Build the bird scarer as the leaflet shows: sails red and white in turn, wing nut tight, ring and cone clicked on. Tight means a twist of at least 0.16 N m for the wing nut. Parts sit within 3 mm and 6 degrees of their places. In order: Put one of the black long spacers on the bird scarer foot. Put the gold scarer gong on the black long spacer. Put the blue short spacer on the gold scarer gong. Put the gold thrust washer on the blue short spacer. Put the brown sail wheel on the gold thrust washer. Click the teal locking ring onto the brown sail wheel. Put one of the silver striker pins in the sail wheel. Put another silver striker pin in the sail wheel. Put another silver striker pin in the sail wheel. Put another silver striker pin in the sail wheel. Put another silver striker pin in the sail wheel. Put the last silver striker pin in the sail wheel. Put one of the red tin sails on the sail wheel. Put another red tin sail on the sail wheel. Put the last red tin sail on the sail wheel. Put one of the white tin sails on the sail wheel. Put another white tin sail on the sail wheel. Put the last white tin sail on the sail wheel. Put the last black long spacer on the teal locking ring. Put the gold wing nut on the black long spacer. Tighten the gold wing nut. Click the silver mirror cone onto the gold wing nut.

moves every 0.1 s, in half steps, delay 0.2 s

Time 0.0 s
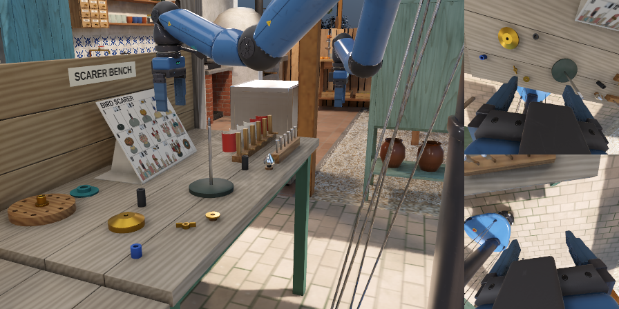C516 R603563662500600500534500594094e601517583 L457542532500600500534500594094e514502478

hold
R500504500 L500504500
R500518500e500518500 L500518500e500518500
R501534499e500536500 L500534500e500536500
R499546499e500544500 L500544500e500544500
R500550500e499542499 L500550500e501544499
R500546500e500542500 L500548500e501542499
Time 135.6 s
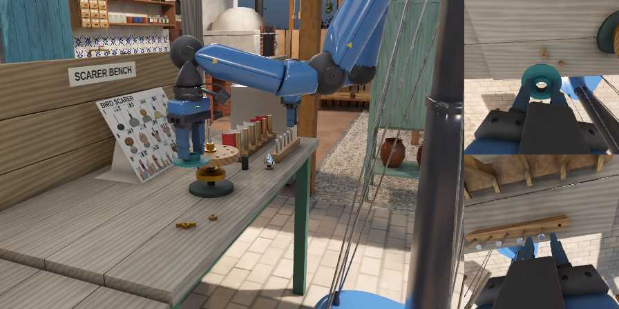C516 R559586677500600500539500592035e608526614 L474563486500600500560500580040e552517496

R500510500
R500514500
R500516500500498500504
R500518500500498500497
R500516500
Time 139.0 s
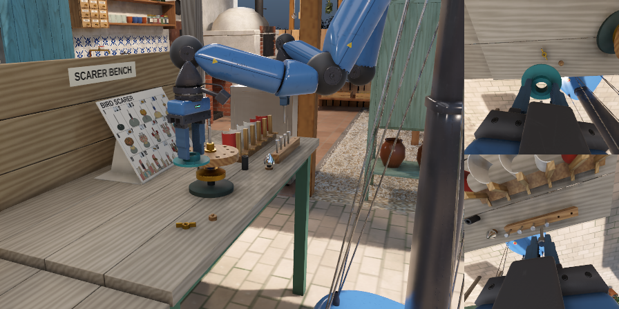C516 R546561659501600501550499587015e606526612 L474563486500600500560500580040e552517496

R443490428498514501500
R447492434499512503500
R467494460499508503500
R490498485
hold
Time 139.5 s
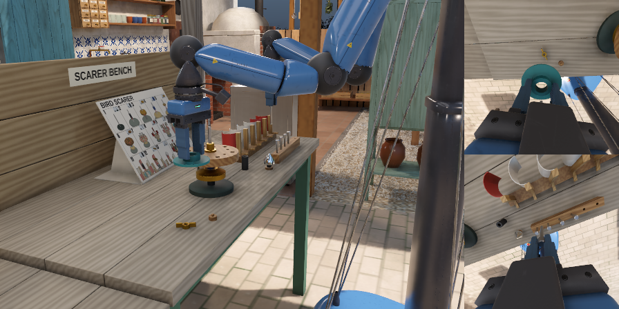C516 R532559640500600501560499580015e602526611 L474563486500600500560500580040e552517496

R501500502
hold
hold
hold
hold
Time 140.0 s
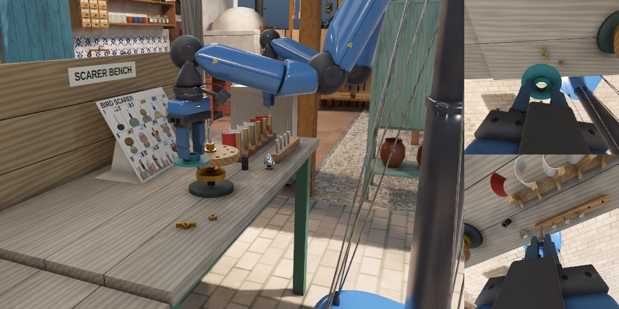C516 R532559639499600500561500579015e602526611 L474563487500600500560500580040e552517496

hold
hold
hold
R490500490500502500500
R480502478500504500500
R472500466500506500500
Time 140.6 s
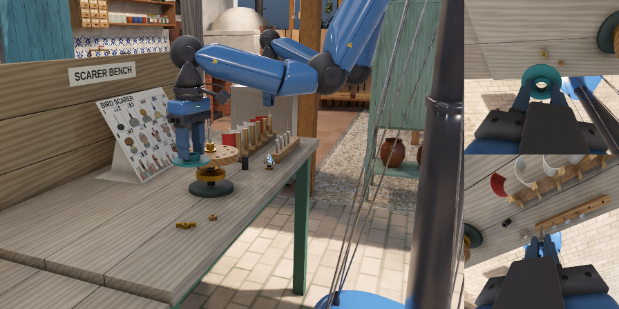C516 R531559638499600500561500579015e602526611 L474563487500600500560500580040e552517496

R465498456500508500500
R455498446499510498500
R448500436497512499500
R443500432498512501500
R441500432498510501500
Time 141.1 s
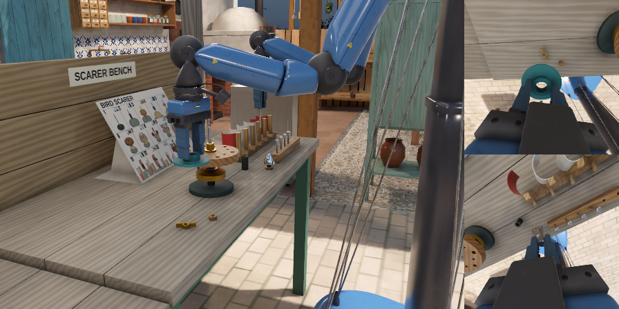C516 R520559625500600500568500573015e594525610 L474563486500600500560500580040e552517496

R441494432498512501500
R445488431500514500500
R448484432500514500500
R448484432498514501500
R449484430498514501500
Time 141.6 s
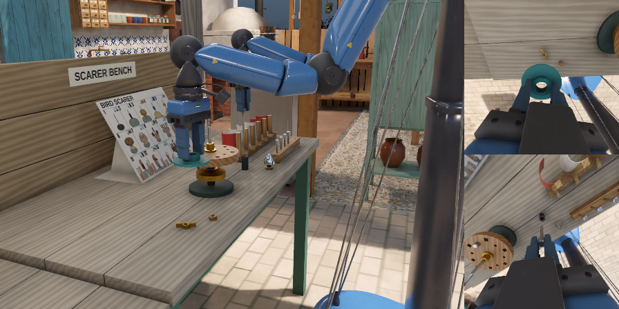C516 R504557605501600501577499564015e581521606 L474563486500600500560500580040e552517496

R452484427498514501500
R452486426500514500500
R452486426500514500500
R450484428499514503500
R452486431499514503500
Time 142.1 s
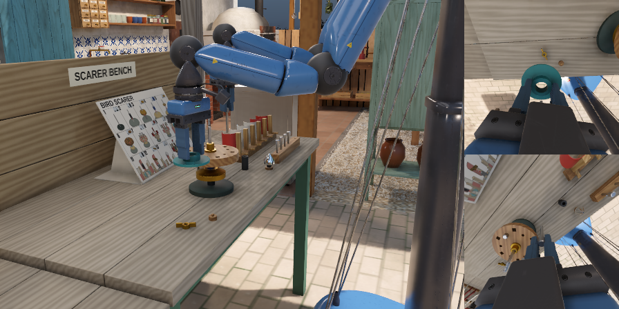C516 R490554585501600500585499553015e567513598 L474563486500600500560500580040e552517496

R467506452
R482526478498504501500
R494530495
R500520500
R503512501
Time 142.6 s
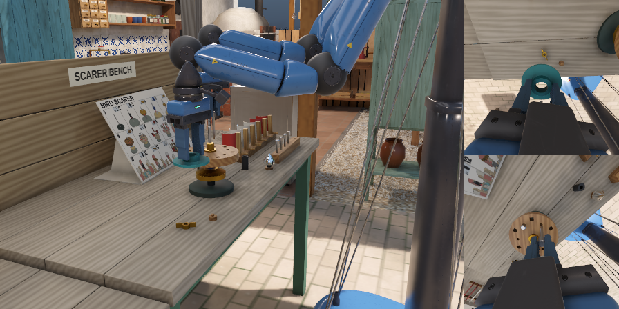C516 R482557574500600500588500547015e560508593 L473563486500600500560500580040e552517496

R502508499
hold
R500500500
hold
hold
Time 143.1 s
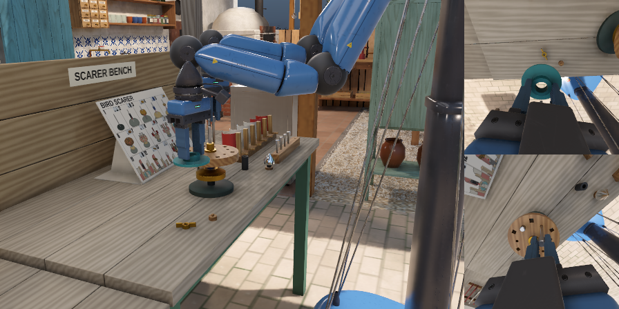C516 R483559573500600500588500547015e560508593 L474563486500600500560500580040e552517496

hold
hold
hold
R501498502
hold
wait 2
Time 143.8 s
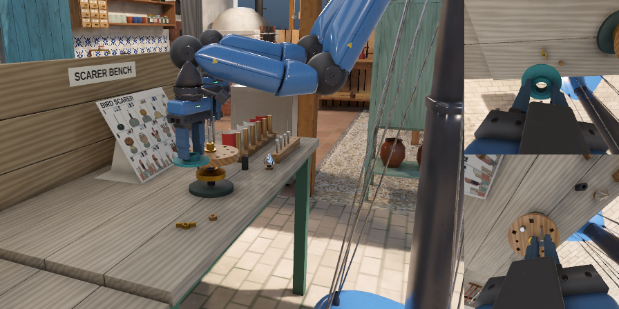C516 R483559574500600500588500547015e560508593 L474563486500600500560500580040e552517496

R501500497
R503502493
R502504492
R501506494
R502506499
R500510500
R500512500
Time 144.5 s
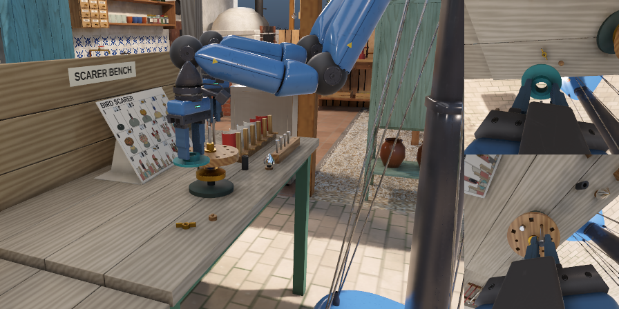C516 R483560573500600500588500547015e560508593 L474563486500600500560500580040e552517496

R501510502
R503510501
R500508500
R500508500
R500510500
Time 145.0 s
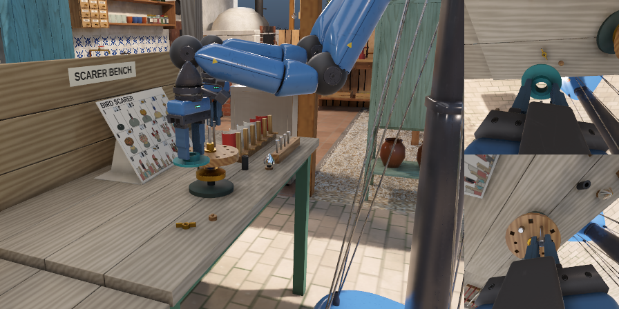C516 R483563573500600500588500547015e560508593 L474563486500600500560500580040e552517496

R500512500
R500510500
R500510500
R502510499
R502510499
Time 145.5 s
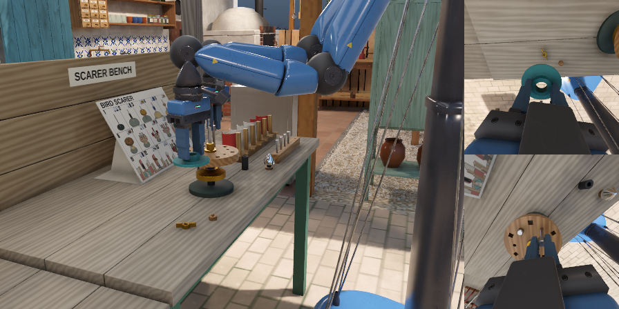C516 R483566573500600500588500547015e560508593 L474563486500600500560500580040e552517496

R502510499
R502508499
R502508499
R500510500
R500510500
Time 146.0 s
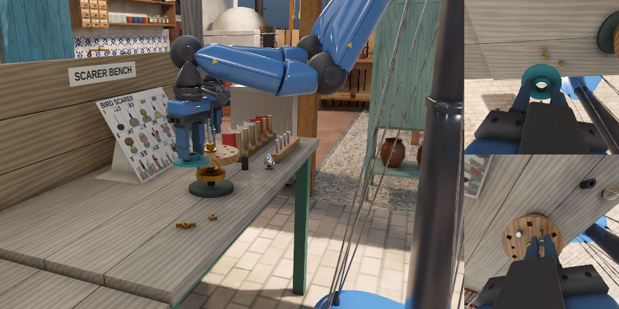C516 R483569572500600500588500547015e561508593 L474563486500600500560500580040e552517496

R500510500
R503510501
R503510501
R500510500
R500510500
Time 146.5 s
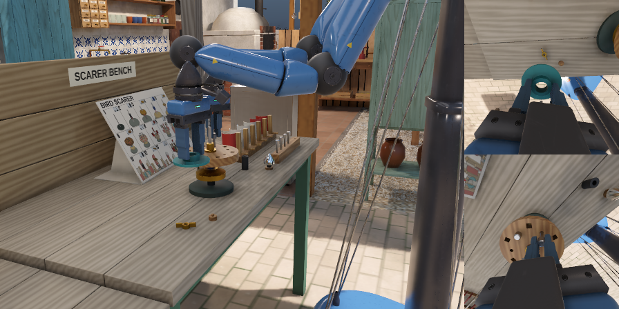C516 R483572572500600500588500547015e561508593 L474563486500600500560500580040e552517496

R499508503
R499510503
R500510500
R500508500
R501508502
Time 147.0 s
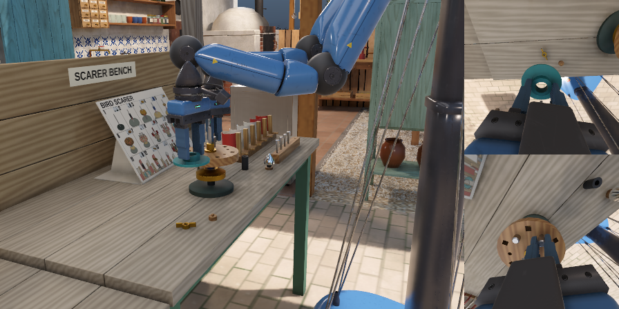C516 R483576573500600500588500547015e560508593 L474563486500600500560500580040e552517496

R501508502
R502510499
R502508499
R502504499
R502502499
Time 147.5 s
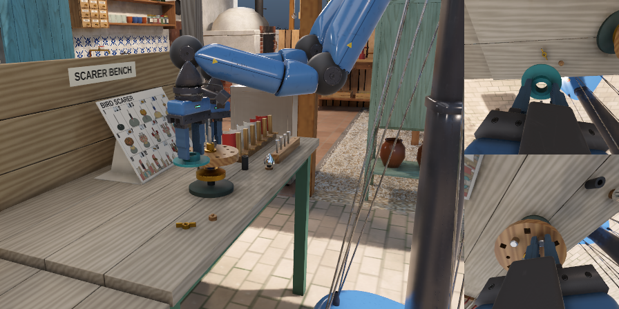C516 R483578573500600500588500547015e560508593 L474563486500600500560500580040e552517496

hold
hold
R500500500500500500514
hold
hold
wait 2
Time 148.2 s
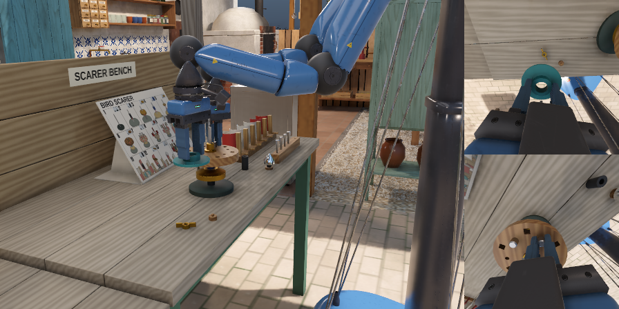C516 R483579573500600500588500547015e560508593 L474563486500600500560500580040e552517496

hold
R501498502500500500506
R503486501
R503470501
R504456502
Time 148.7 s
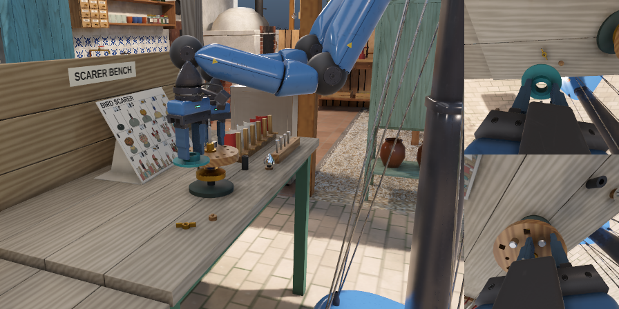C516 R483578573500600500588500547035e560508593 L474563486500600500560500580040e552517496

R510448510500498500500
R526462533500492500500
R544482557502488499500
R556498571502484499500
R560504576499484498500
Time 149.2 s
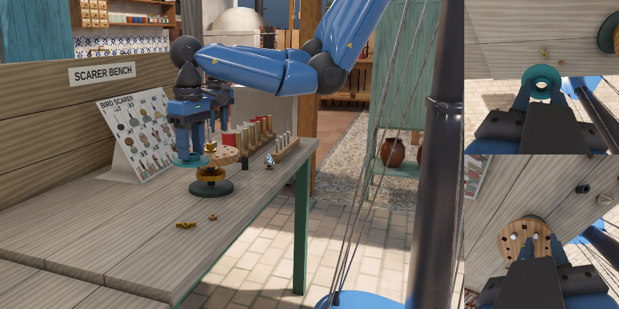C516 R489568580499600500586500551035e567513597 L473563486500600500560500580040e552517496

R561506574499484498500
R559506571502484499500
R561508570502484499500
R562508572502484499500
R558510574500484500500
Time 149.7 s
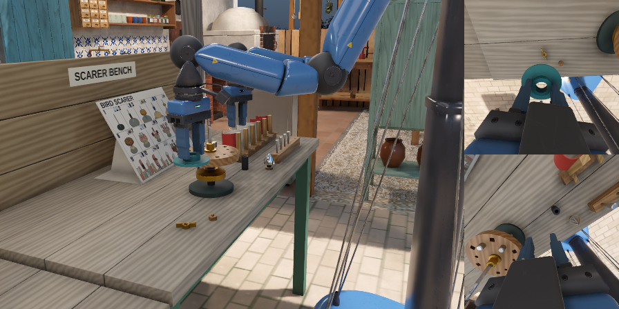C516 R505569600500600500577500564035e584522605 L474563486500600500560500580040e552517496

R557510575500484500500
R558508574502484499500
R561506574502484499500
R560508573502484499500
R559510571502486499500
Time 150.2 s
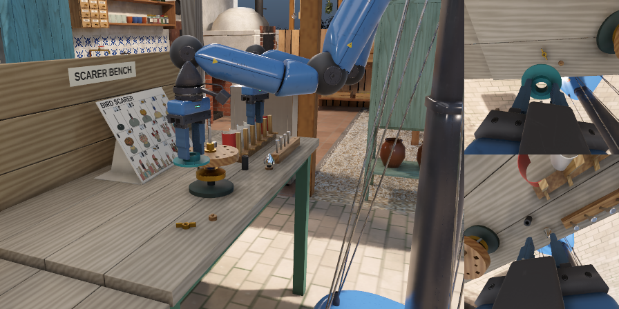C516 R521571621500600499566501575035e599526609 L474563487500600500560500580040e552517496

R557512572502486499500
R554512575500484500500
R554512575500484500500
R555512576502484499500
R560512573502484499500
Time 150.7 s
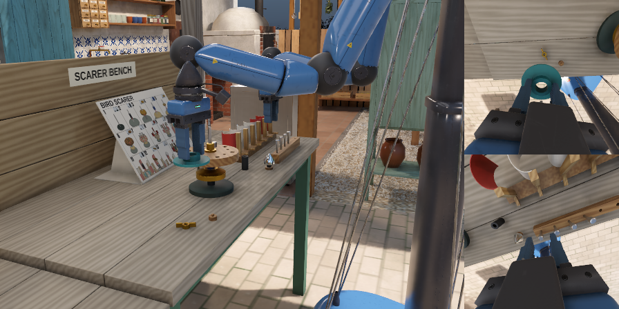C516 R536574642500600499554501584035e608527609 L474563486500600500560500580040e552517496

R561512570502484499500
R557518565503486501500
R550524562502488499500
R534532545502492499500
R517538527
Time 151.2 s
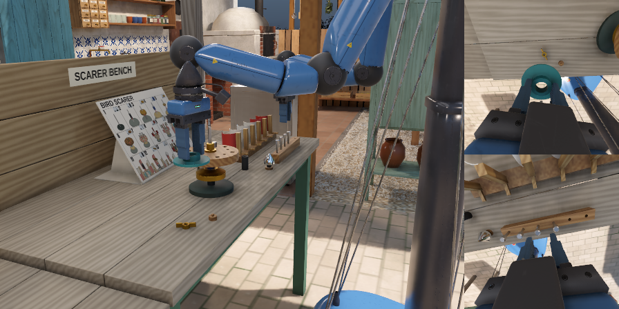C516 R552579661500600499541501591035e611527608 L474563486500600500560500580040e552517496

R507534514
R503522508
R502512503
R501506502
hold
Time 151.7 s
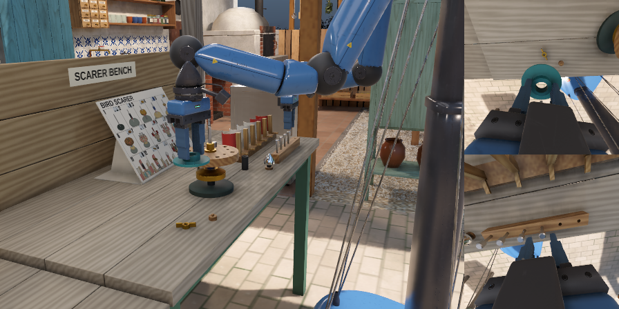C516 R554587665500600500540500592035e611527609 L474563486500600500560500580040e552517496

hold
R500502500
R498504501
R498508501
R498510501
R500514500
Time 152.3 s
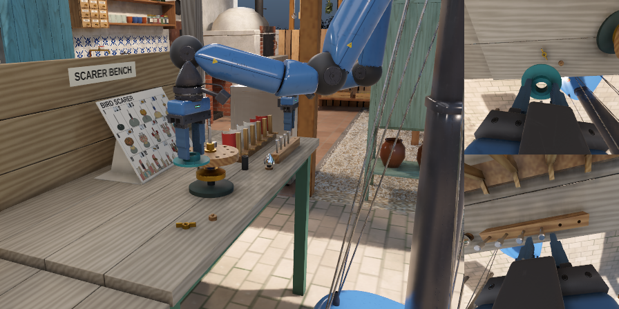C516 R554588666500600500540500592035e611527609 L474563486500600500560500580040e552517496

R498516501
R498514501
R498512501
R500508500
hold
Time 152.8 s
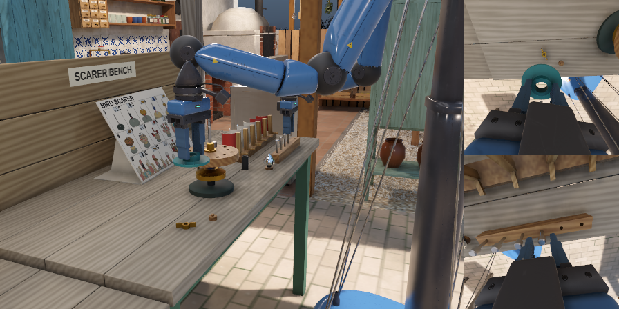C516 R554592666500600500540500592035e610527610 L474563486500600500560500580040e552517496

R500502500
R500502500500500500473
R500500500
hold
hold
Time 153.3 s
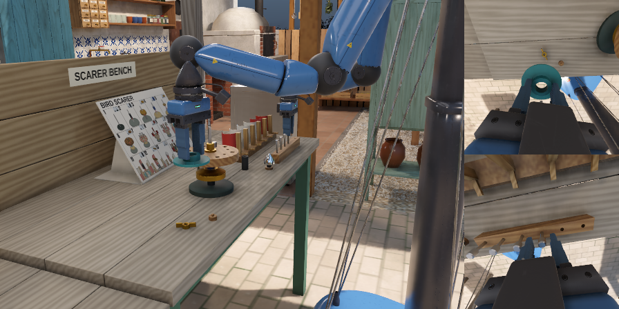C516 R554593666500600500540500592035e610527610 L474563486500600500560500580040e552517496

hold
hold
hold
hold
hold
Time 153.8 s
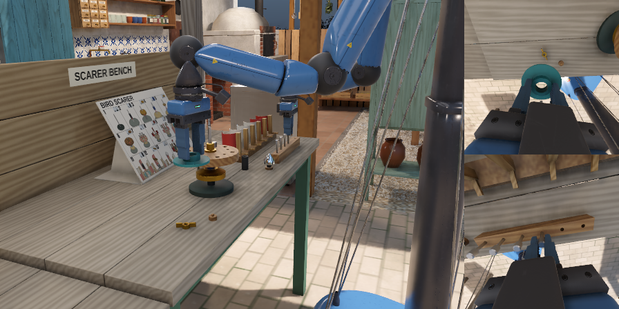C516 R554593666500600500540500592015e610527610 L474563486500600500560500580040e552517496

hold
R500484500
R502466499
R502452499
R502438499
R500420500
R496410498
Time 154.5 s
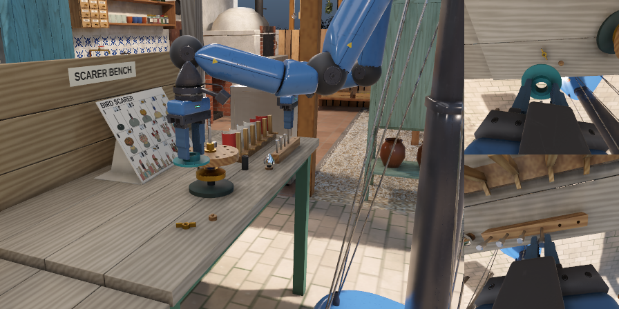C516 R554583666500600500540500592015e611527609 L474563486500600500560500580040e552517496

R482420478500494500500
R470440453499488498500
R458466432499486498500
R451486419498484501500
R449498416498482501500
